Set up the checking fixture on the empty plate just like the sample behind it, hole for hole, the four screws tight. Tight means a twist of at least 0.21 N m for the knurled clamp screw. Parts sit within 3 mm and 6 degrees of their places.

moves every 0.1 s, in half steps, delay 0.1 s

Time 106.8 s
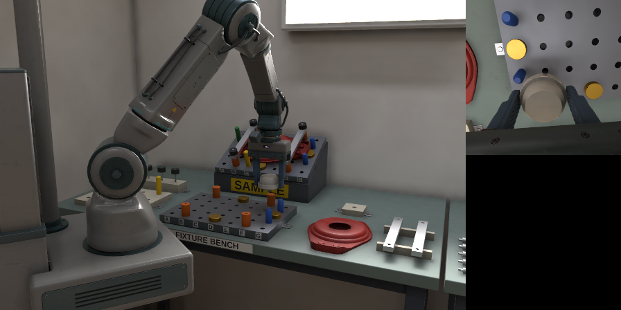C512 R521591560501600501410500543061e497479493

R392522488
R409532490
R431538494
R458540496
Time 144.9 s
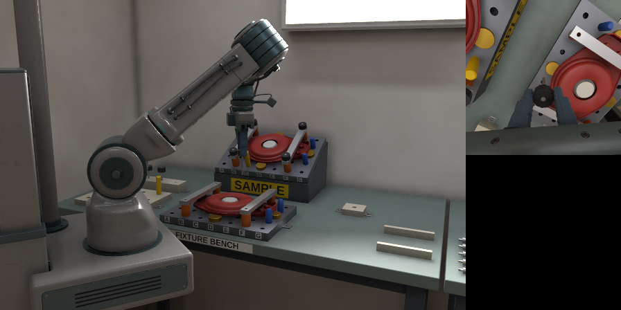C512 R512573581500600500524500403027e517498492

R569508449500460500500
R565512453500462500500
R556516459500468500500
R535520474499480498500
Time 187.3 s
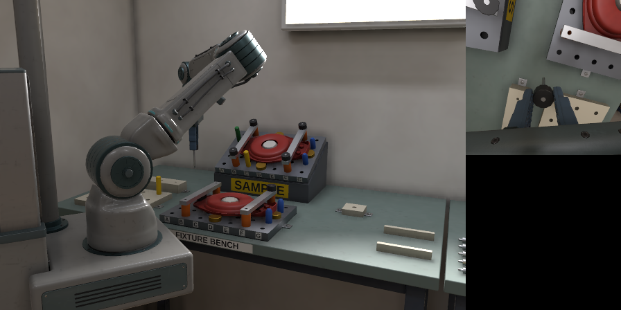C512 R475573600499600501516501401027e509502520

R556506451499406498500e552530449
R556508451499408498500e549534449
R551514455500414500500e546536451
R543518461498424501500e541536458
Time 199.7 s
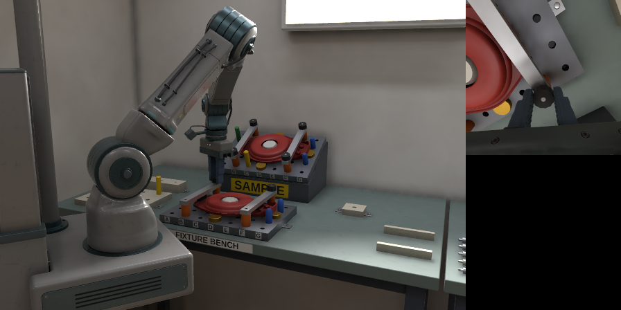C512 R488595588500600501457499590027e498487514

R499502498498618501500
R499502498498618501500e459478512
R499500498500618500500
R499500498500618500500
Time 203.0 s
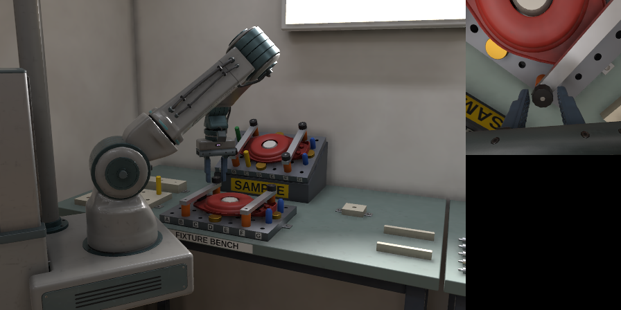C512 R488595588499600501414500449038e515503510

R500500500502382499500
R500502500499382498500e528542497
R500500500499382498500
R500500500500382500500e523540498
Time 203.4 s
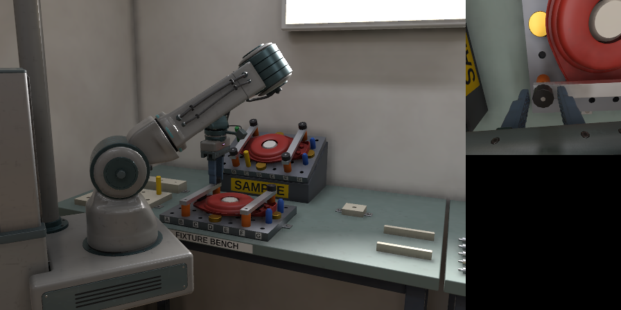C512 R488595588500600500490500400038e521511509

R500500500502382499500e523540498
R500500500502382499500
R500500500500394497500e516534501
R500500500500416500500
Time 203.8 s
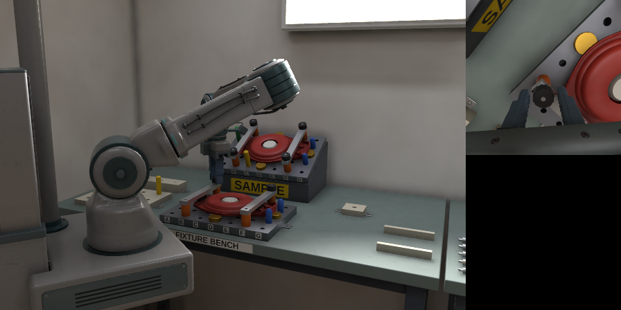C512 R488595588499600501559501419038e525519508

R500500500500446500500
R500500500500476500500
hold
R500500500500500500500
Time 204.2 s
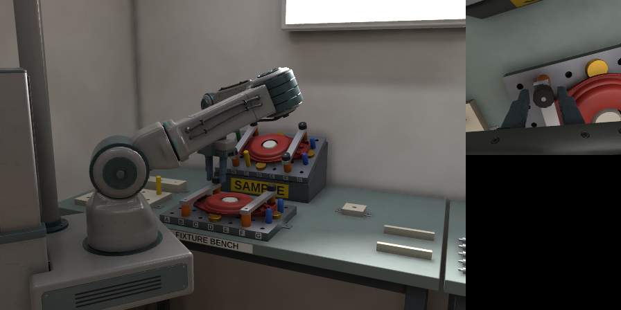C512 R488595588499600501581501442038e526521508

R500500500500500500462
hold
hold
hold
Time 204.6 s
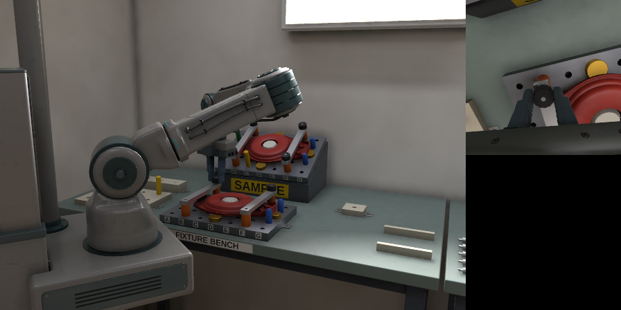C512 R488595588500600501582501442027e526521508

R500500500500524500500
R500500500500570500500e493482498
R500500500500604500500
R500500500501616502500e483466500
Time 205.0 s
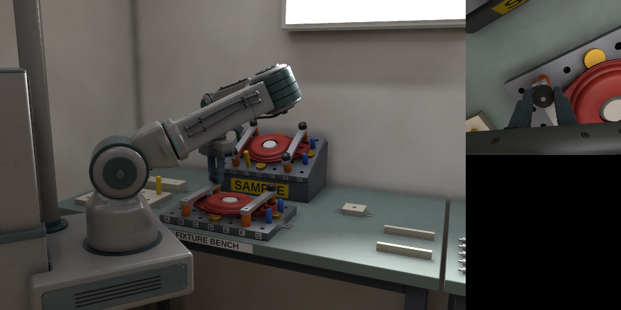C512 R488595588500600501552501414027e524517509

R500500500501618502500
R500500500501620502500e480464503
R500500500500620500500
R500500500498618501500
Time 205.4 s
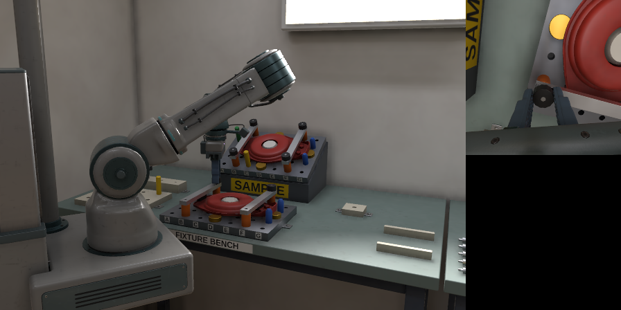C512 R488595588500600501471501404027e520509509

R499500498500618503500e474462505
R499500498501618502500
R499500498500618500500e469464505
R499500498498620501500
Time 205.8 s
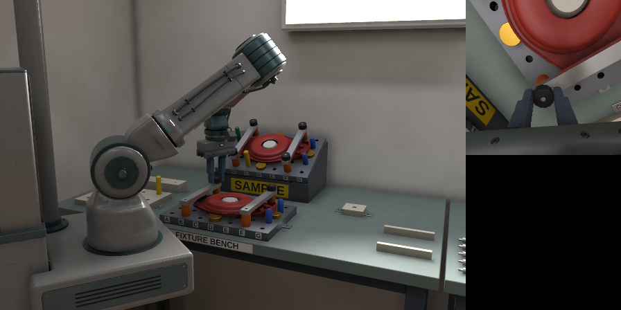C512 R488595588500600501406500467027e514501510

R499500498498620501500
R499500498498618501500e463462510
R499500498498618501500
R499500498498618501500e463468510
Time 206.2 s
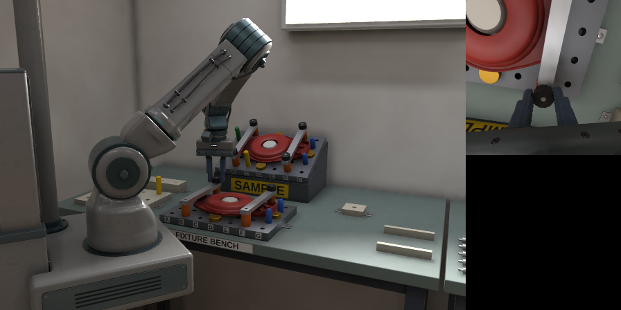C512 R488595588500600501412499548027e506493512

R499500498498618501500
R499500498498618501500
R499500498500620500500e459472512
R499500498500620500500
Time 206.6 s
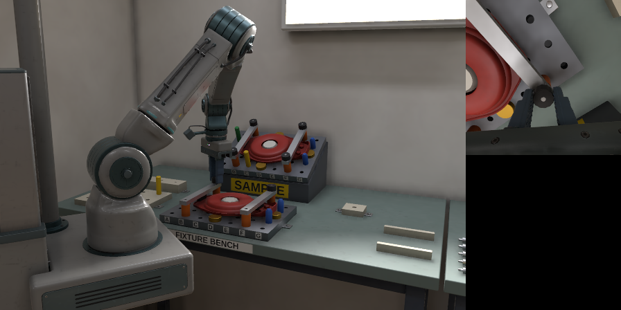C512 R488595588500600501467499594027e497487515

R499500498500618503500
R499500498500618503500
R499500498500618500500e459482512
R499500498497618500500
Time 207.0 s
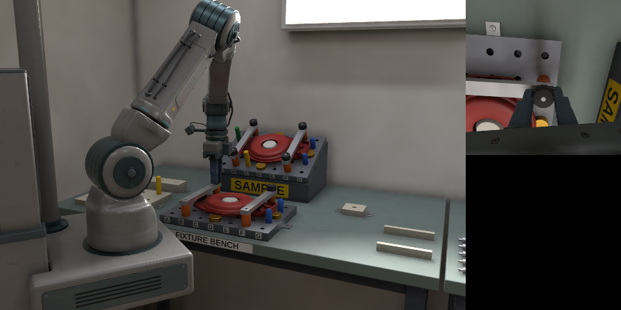C512 R488595588500600501557499582026e489482517

R499500498498606501500
R499500498500584500500
R499500498500554500500
hold
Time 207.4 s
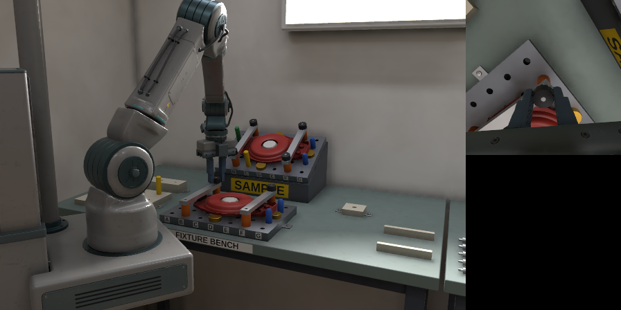C512 R488595588500600501590500544026e483480519

R499500498500506500500
hold
hold
R499500498500498500511
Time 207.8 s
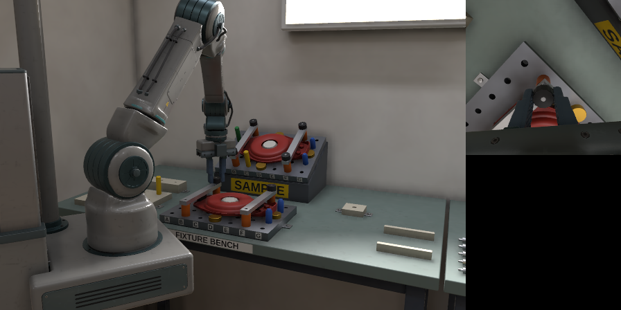C512 R488595588500600501591500542026e482480519

hold
hold
hold
R500500500500474500500e515504497
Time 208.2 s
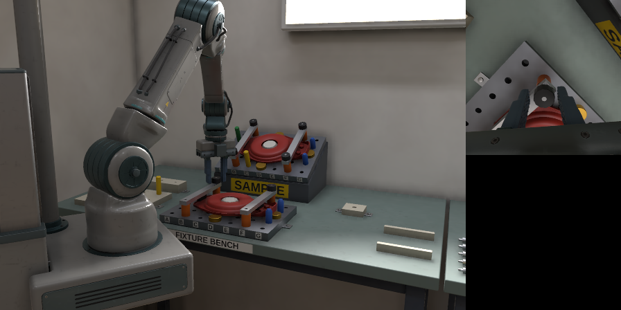C512 R488595588500600501591500542037e482480519

R500500500500430500500
R500500500500396500500
R500500500500384500500e542518486
R500498500502382499500
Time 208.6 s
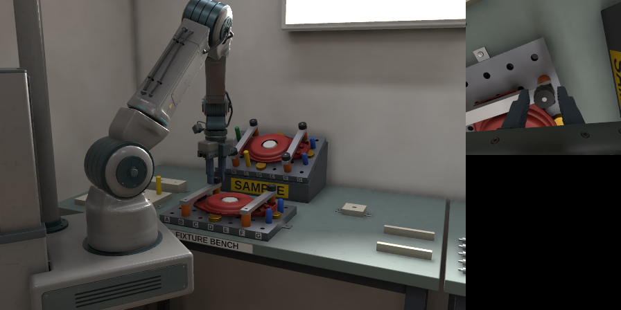C512 R488595588499600501549499587037e489482517

R502500499500382500500e544522485
R500500500499382498500
R500500500499382498500e546528489
R500500500502382499500
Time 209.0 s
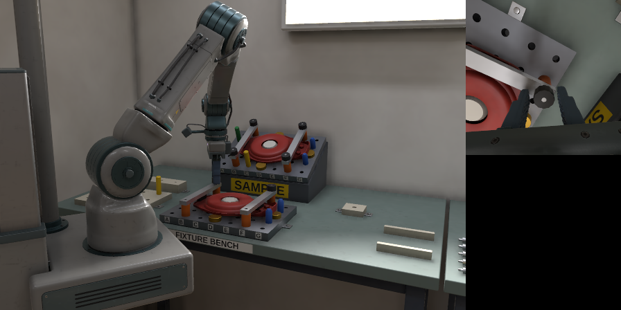C512 R488595588500600501459499591037e497487515

R500500500501382502500
R500500500500382500500e543534488
R500500500500382500500
R500500500502382499500e542538489
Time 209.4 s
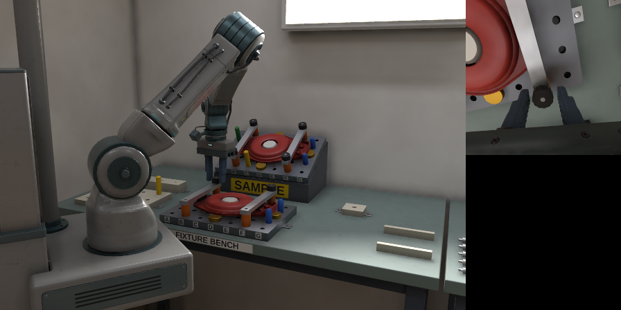C512 R488595588499600501408499540037e506493512

R500500500502382499500
R500500500499382498500e540540493
R500500500499380498500
R500500500500380500500e535542494
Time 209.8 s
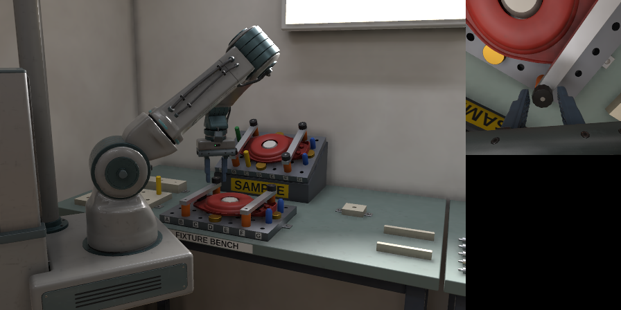C512 R488595588500600501409500459037e514501510

R500500500502382499500
R500500500502382499500e530542493
R500500500500382497500
R500502500499382498500e526544498
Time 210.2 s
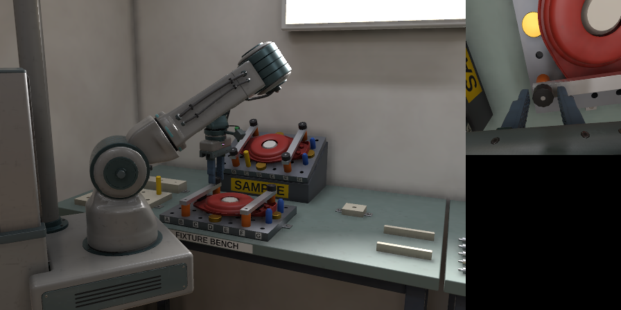C512 R488595588500600501470501405037e520510509

R500500500499382498500
R500500500500382500500e523542498
R500500500502382499500
R500500500502394499500e516534498
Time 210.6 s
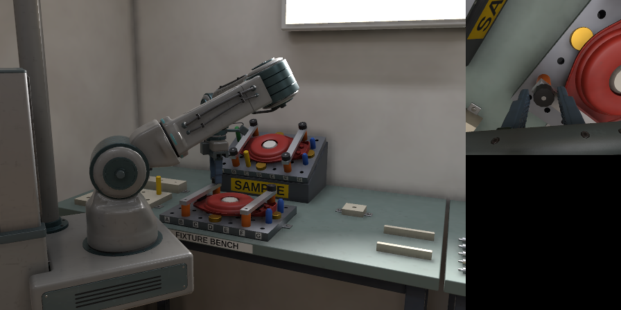C512 R488595588500600501550501414037e524518508

R500500500500416500500
R500500500500446500500
R502500499500476500500
hold
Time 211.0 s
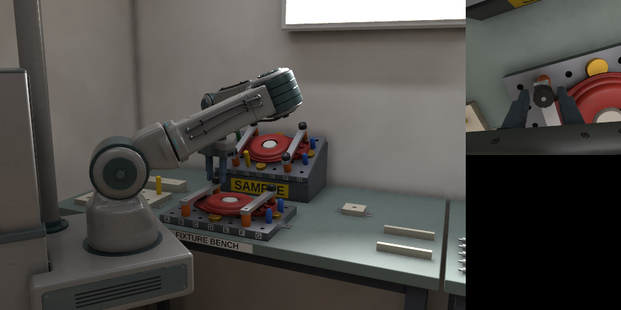C512 R488595588499600501581501442037e526521508

R500500500500500500500
R500500500500500500462
hold
hold
hold
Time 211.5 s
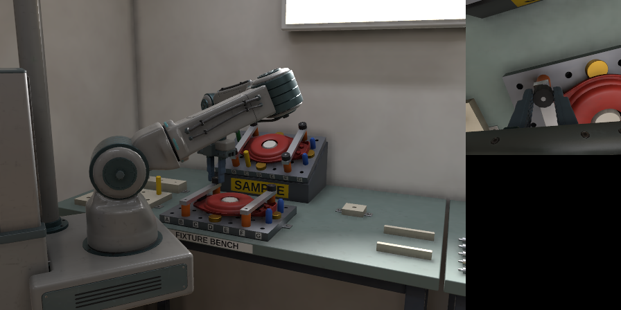C512 R488595588499600501582501442026e526521508

R500500500500526500500e498496501
R500500500500570500500
R500500500500604500500e487470502
R500500500500616500500
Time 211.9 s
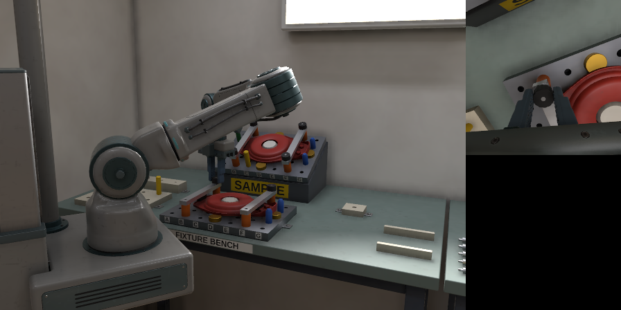C512 R488595588500600501551501414026e524518508

R500500500498618501500e481464501
R499500498498618501500
R497500500501618502500e477464502
R497500500500618500500
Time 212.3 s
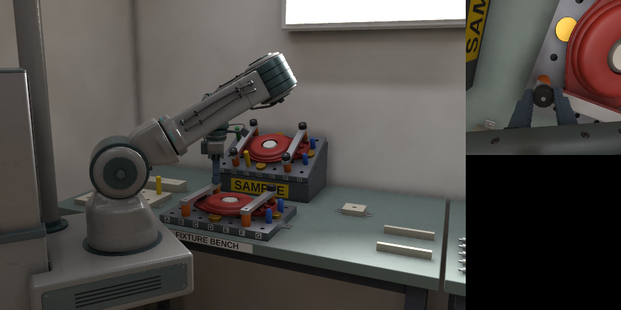C512 R488595588500600501471501404026e520510509

R499500498500620500500e474462505
R499500498500620503500
R499500498500618503500
R499500498498618501500e467462509
